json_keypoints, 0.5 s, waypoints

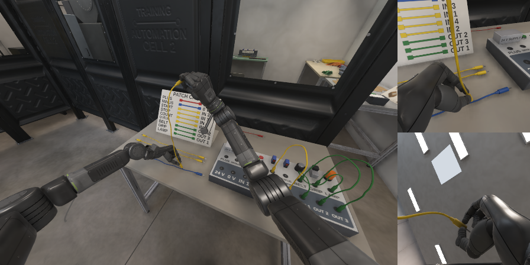R 607 66 1247, 54 79 30, -56 6 83, 2, tips 18 33 107, 19 56 109, 7 45 63, -10 43 56, -22 42 51. L 554 104 854, -15 -56 -81, -93 37 -8, 0, tips 15 -38 125, 16 -54 126, 6 -45 63, -10 -42 56, -22 -41 51. Base. Head 0 34. Camera 107 1 1385, 79 0 -61, 0 -100 0
{"right": {"points": [542.3, -28.6, 1210.2, 612.6, 65.3, 1237.6, 600.5, 66.7, 1255.5], "thumb": [18.0, 33.4, 107.5], "index": [18.6, 55.5, 108.6], "middle": [6.6, 44.5, 63.2], "ring": [-10.3, 43.2, 55.9], "little": [-22.1, 41.5, 50.9]}, "left": {"points": [572.3, 171.4, 951.3, 544.8, 107.8, 852.8, 563.4, 100.4, 854.4], "thumb": [14.7, -37.6, 124.7], "index": [16.1, -53.8, 126.2], "middle": [6.2, -44.8, 63.0], "ring": [-10.0, -42.2, 56.0], "little": [-21.8, -41.2, 51.0]}, "base": [0.0, 0.0, 0.000], "head": [-0.001, 0.601]}

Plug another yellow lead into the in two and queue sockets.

{"right": {"points": [544.1, -108.2, 1239.3, 602.2, -6.3, 1266.7, 590.3, -5.9, 1282.8], "thumb": [20.3, 50.6, 96.3], "index": [21.8, 40.6, 98.9], "middle": [6.6, 44.4, 63.6], "ring": [-10.4, 43.5, 55.6], "little": [-21.7, 41.5, 50.8]}, "left": {"points": [532.6, 118.5, 1003.4, 500.7, 68.2, 898.8, 518.3, 58.6, 900.0], "thumb": [15.8, -52.1, 119.7], "index": [18.1, -39.7, 120.9], "middle": [6.2, -44.8, 62.8], "ring": [-10.5, -41.7, 56.6], "little": [-21.1, -40.4, 51.7]}, "base": [0.0, -0.1, 0.000], "head": [-0.003, 0.601]}
